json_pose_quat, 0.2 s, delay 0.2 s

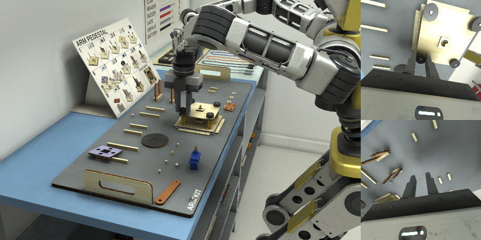R 553 -218 103, 0 0 -100, -23 -97 0, 25. L 473 63 81, 0 0 -100, -100 1 0, 24. Base. Camera 97 1110 588, 31 -84 -44, -94 -35 1
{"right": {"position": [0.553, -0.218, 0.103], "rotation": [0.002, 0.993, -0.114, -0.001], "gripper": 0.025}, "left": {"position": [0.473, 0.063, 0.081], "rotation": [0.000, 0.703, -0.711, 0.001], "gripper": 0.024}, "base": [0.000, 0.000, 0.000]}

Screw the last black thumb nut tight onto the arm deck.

{"left": {"rotation": [0.001, 0.293, -0.956, 0.001], "gripper": 0.014}}
